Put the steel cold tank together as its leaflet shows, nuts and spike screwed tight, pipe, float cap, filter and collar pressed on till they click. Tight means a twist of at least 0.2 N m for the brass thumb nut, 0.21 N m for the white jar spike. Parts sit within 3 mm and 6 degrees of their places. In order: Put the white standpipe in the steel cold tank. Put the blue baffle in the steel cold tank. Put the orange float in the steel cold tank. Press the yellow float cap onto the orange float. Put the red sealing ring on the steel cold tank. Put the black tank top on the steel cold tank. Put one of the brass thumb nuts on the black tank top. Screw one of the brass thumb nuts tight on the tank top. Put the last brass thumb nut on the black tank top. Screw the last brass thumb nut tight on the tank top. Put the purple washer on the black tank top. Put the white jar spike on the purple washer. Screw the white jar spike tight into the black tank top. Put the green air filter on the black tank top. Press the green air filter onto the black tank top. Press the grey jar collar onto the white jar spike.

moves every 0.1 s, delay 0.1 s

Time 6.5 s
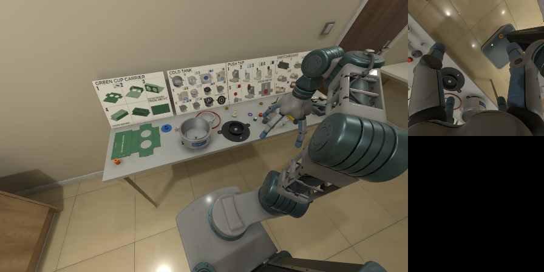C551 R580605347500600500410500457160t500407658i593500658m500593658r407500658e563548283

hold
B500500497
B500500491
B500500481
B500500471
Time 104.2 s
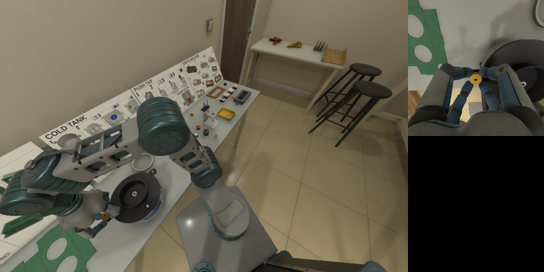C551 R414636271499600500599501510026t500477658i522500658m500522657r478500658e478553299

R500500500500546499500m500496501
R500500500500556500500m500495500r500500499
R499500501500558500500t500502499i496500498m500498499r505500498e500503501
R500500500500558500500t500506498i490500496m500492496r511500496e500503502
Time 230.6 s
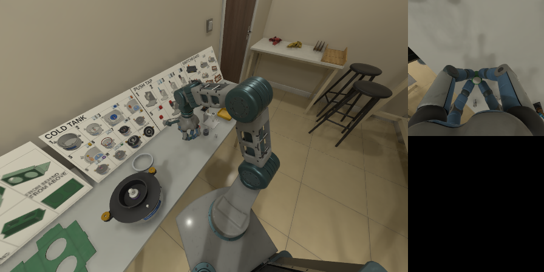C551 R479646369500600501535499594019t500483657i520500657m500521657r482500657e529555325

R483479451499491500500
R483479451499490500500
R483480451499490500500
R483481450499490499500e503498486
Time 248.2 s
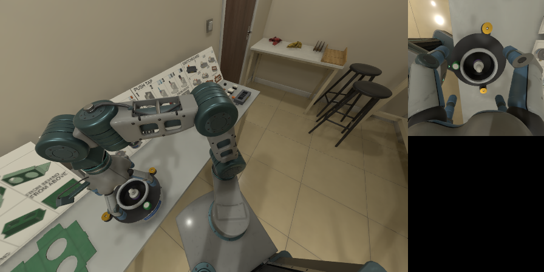C551 R435614289499600499481500598150t500415658i585500658m500584658r416500658e504551310

R518477495
R511488497
R505495499
hold
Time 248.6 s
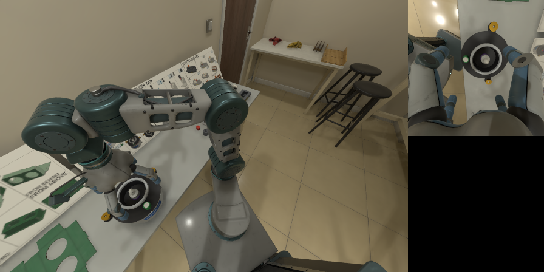C551 R441606287499600500481500598150t500415658i585500658m500584658r416500658e509550312

hold
R500501500
hold
hold
hold
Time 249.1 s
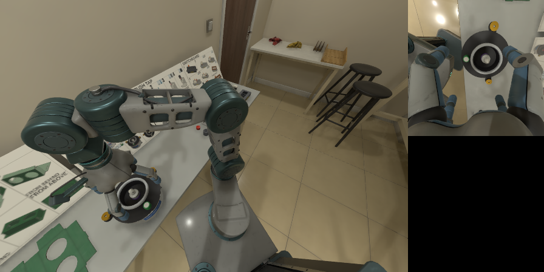C551 R442606287500600500481500598150t500415658i585500658m500584658r416500658e509549312

hold
hold
hold
hold
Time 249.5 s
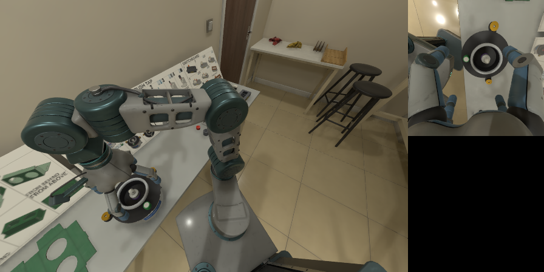C551 R442606287500600500481500598150t500415658i585500658m500584658r416500658e509549312

hold
hold
hold
hold
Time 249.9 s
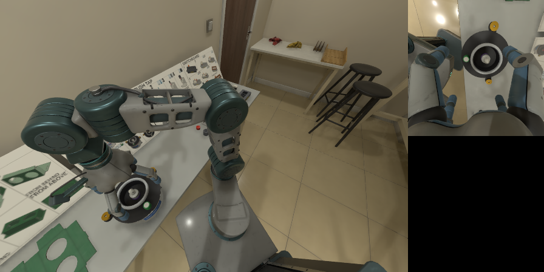C551 R442606287500600500481500598150t500415658i585500658m500584658r416500658e509549312

done
